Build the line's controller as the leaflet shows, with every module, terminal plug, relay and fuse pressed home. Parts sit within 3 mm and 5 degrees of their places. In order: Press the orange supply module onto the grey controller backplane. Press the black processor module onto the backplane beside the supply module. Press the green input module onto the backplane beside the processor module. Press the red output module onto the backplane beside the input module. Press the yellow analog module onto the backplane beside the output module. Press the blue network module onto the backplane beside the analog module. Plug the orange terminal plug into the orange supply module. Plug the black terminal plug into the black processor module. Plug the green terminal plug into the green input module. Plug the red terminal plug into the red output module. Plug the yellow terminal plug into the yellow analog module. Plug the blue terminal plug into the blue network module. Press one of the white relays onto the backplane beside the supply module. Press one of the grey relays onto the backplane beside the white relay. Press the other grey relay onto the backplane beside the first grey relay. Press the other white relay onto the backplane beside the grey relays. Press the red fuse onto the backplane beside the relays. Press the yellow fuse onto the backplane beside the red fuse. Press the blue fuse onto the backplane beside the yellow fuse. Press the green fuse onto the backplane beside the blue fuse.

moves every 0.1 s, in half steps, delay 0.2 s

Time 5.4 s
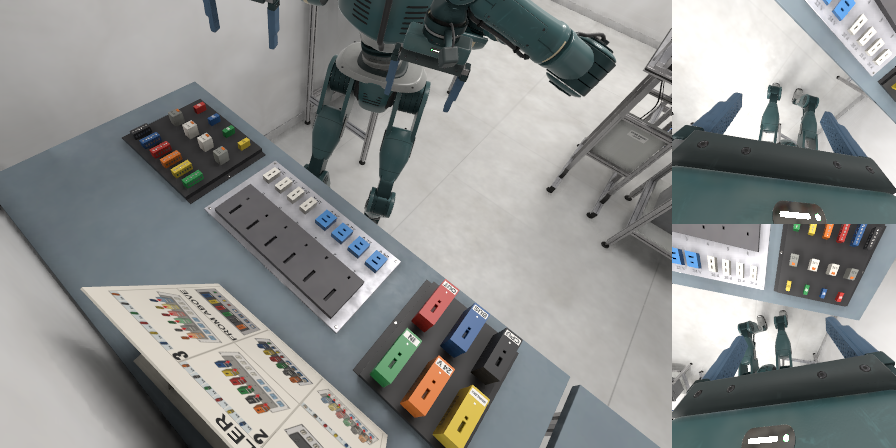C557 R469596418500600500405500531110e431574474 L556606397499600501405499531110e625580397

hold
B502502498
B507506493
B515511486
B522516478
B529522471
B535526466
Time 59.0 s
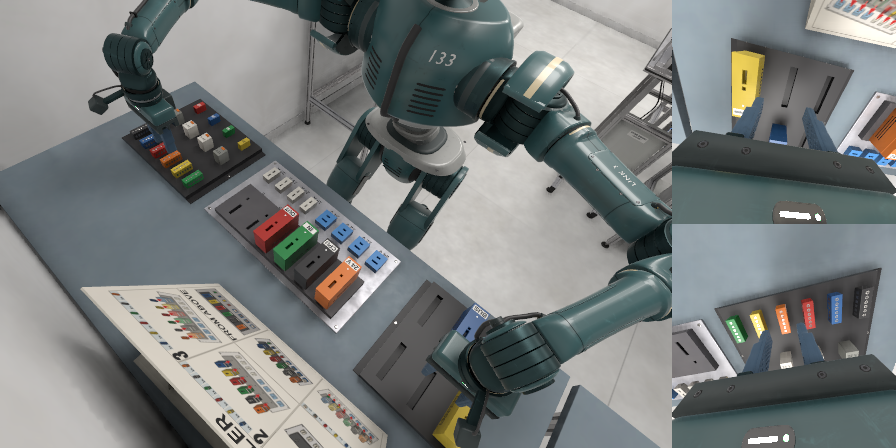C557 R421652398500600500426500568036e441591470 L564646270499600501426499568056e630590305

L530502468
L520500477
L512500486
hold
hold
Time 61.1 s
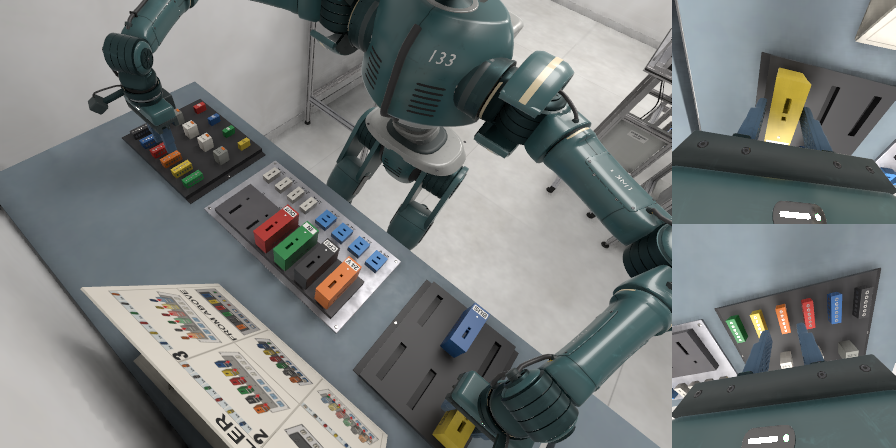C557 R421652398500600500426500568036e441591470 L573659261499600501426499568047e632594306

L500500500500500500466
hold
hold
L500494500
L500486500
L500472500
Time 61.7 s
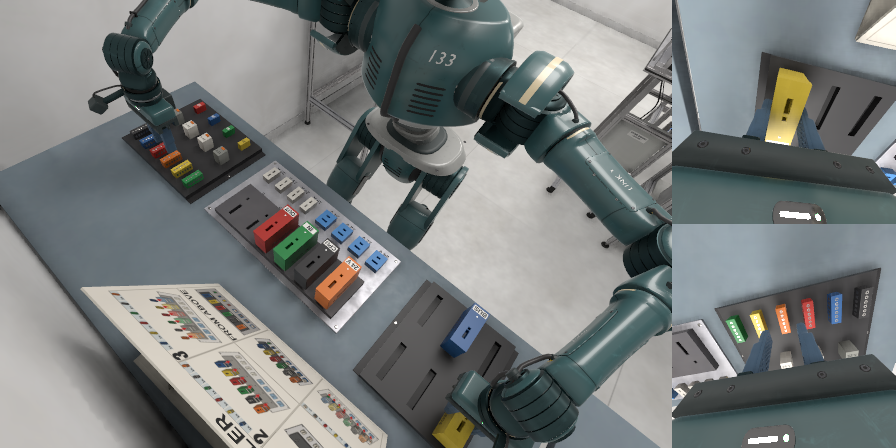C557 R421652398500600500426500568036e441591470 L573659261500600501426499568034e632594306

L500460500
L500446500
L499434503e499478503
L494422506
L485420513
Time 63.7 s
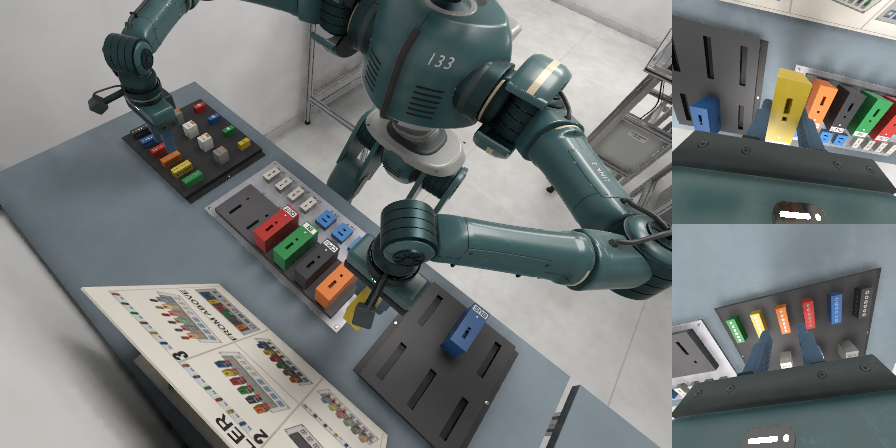C557 R421652398500600500426500568036e441592470 L530635304500600501426499568034e607584300

L437498568
L437498566
L434498564e423488515
L434500564
L436500564
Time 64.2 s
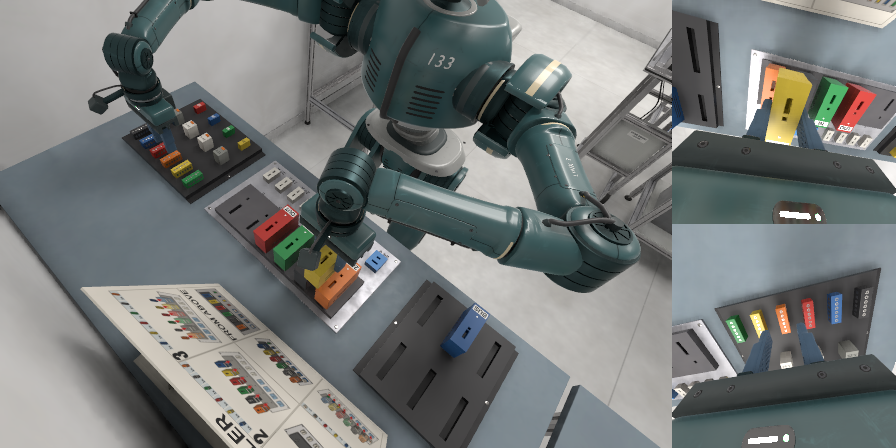C557 R421652398500600500426500568036e441592470 L513635322500600502426499568034e587582302

L437500566
L437498566
L437500566
L438500565
L438500565
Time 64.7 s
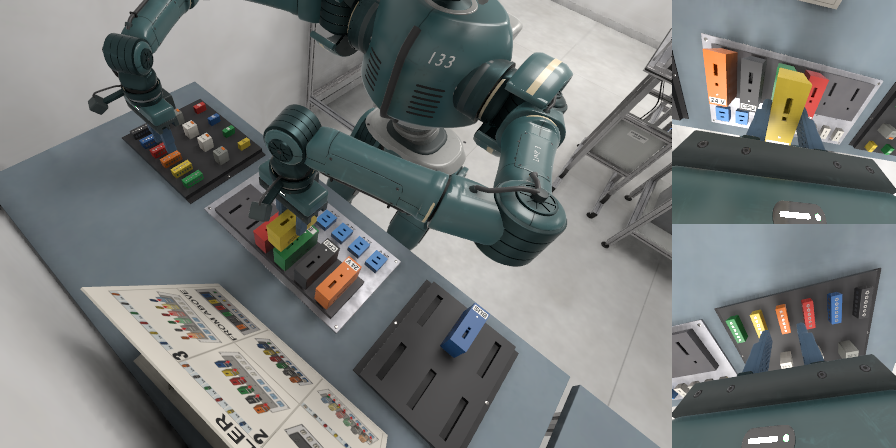C557 R421652398500600500426500568036e441591470 L496635340500600502426499568034e567581309

L438502565
L443520559
L452538548
L472556525
L490562509
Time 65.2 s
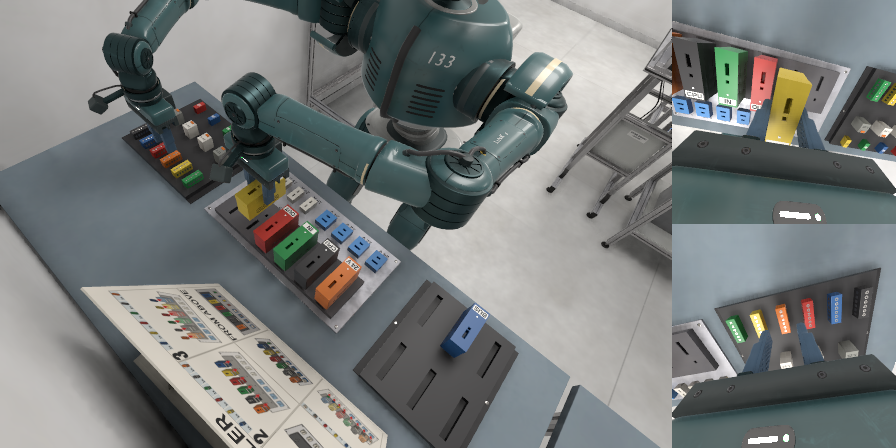C557 R421652398500600500426500568036e441591470 L480638356500600502426499568034e548582321

L500556500
L502544499
L502530499
L499518498
L500508500
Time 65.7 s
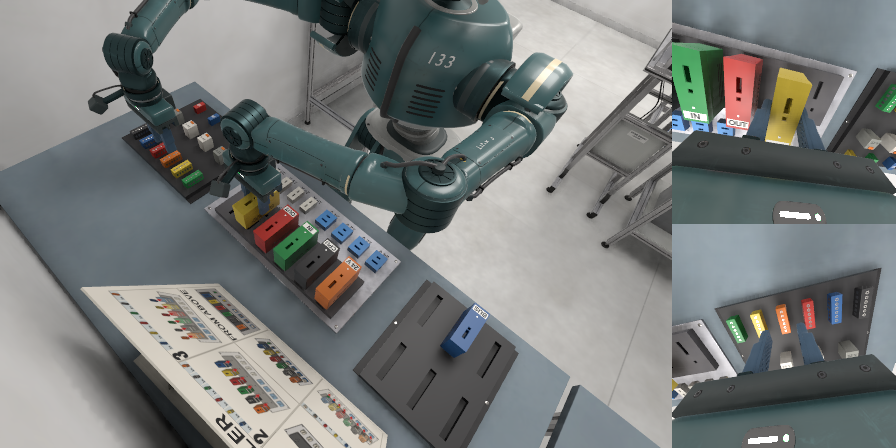C557 R421652398500600500426500568036e441591470 L478651359500600502426499568034e544589324

hold
hold
hold
L501500497
L501504497
L501506497e500496500
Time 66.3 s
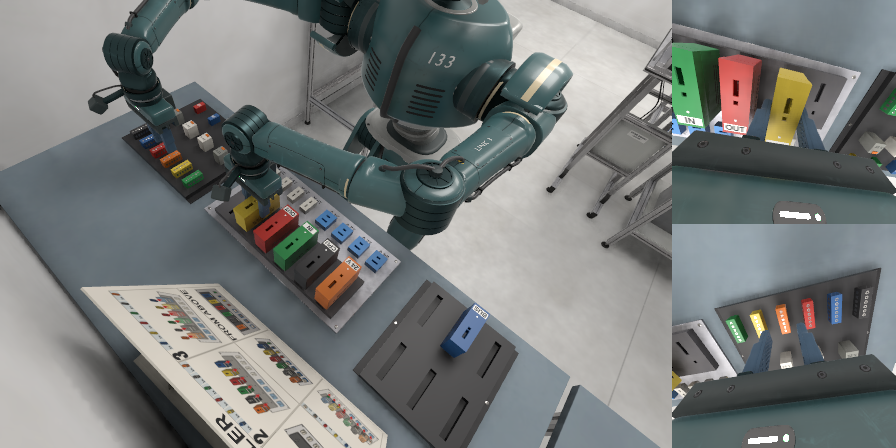C557 R421652398500600500426500568036e441591470 L478653359500600502426499568034e544591324

L500506500
L500504500
L500506500
L500506500
L500506500
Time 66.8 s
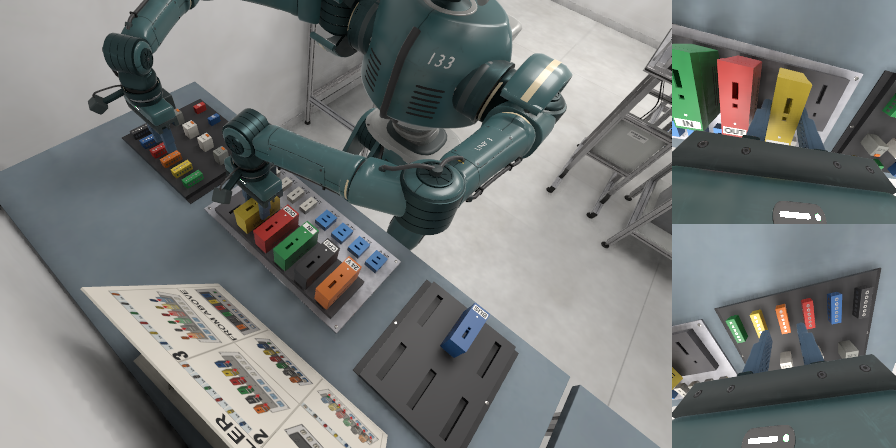C557 R421652398500600500426500568036e441592470 L478655358500600502426499568034e545590324

L500508500
L500510500
L501510502
L501512502
L501514502
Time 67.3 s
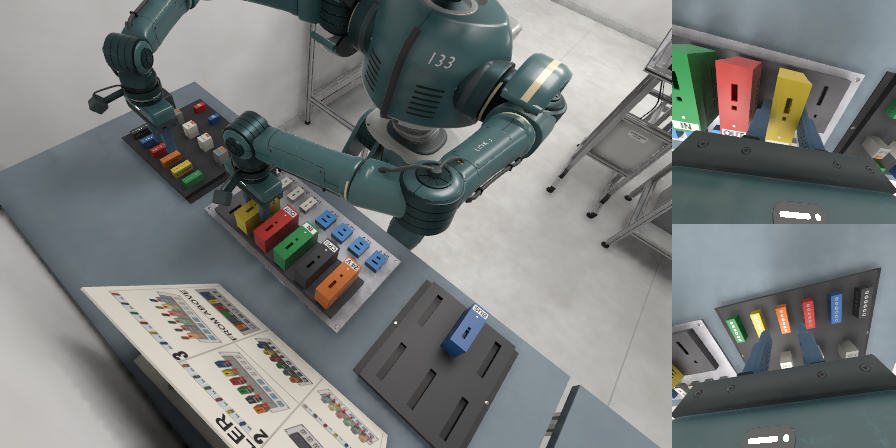C557 R421652398500600500426500568036e441592470 L478656358499600502426499568034e544591324

L501516502
L501518502
L501520502
L501520502
L500518500
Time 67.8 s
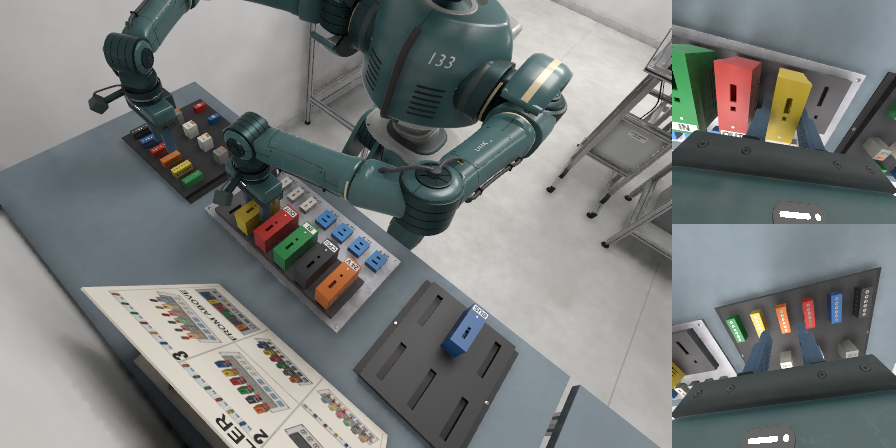C557 R422652398500600500426500568036e441592470 L478657358499600501426499568034e544591324

hold
hold
L500510500
L500504500
L500498500
L500494500
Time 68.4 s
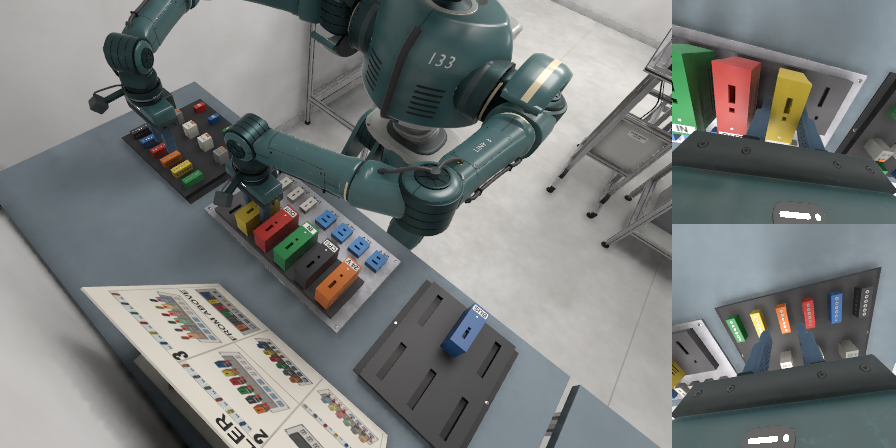C557 R422652398500600500426500568036e441592470 L478657358499600501426499568034e544592324

L500492500
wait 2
L500492500500500500514
L500494500500500500512
L501496502
hold
